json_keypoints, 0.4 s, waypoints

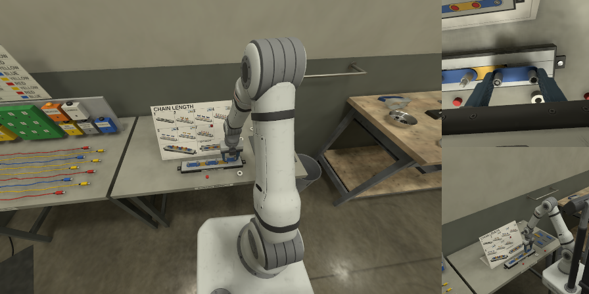R 477 52 916, 0 0 -100, 3 -100 0, 63. Base. Camera 1 144 1580, 64 -5 -77, -8 -100 0
{"arm": {"points": [477.1, 52.0, 1036.1, 475.4, 93.4, 916.0, 478.0, 10.4, 916.1]}, "base": [0.0, 0.0, 0.000]}

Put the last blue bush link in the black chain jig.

{"arm": {"points": [477.2, 52.1, 1025.0, 475.6, 89.0, 905.0, 478.0, 14.9, 905.0]}, "base": [0.1, 0.0, 0.000]}
